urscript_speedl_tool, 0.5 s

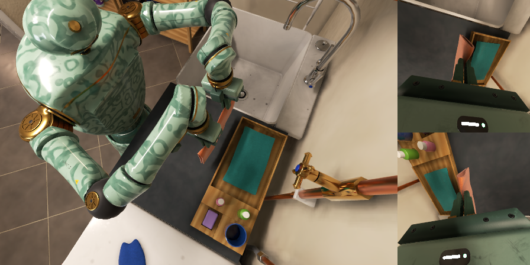R 7 573 181, 19 97 -12, -86 23 46, 4. L 75 572 313, 21 97 -10, 86 -23 -46, 4. Base. Camera 745, -3 94 35, 100 3 0

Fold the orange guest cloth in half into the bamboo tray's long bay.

speedl(in_tool([0.024, -0.206, 0.047, 0.30, -0.01, -0.01]), a=5) # right
rq_move(246) # right
speedl(in_tool([-0.023, 0.205, 0.047, -0.29, 0.01, -0.01]), a=5) # left
rq_move(245) # left
set_base([0.000, 0.000, 0.000])
